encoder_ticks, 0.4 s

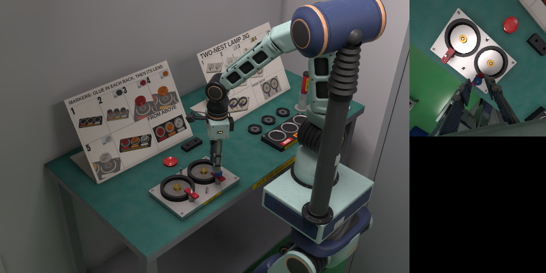R joints -84 4 -52 135 7 42 151, 292 177 990, 0 2 -100, 83 -56 -1, 37. Torso joints 372. Base. Camera -610 1094 2055, 58 -56 -60, -69 -72 1
1090,2097,1451,3581,2123,2527,3768,37,372,0,0,2048

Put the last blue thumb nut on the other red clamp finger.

1125,2047,1464,3405,2125,2701,3454,37,372,0,0,2048
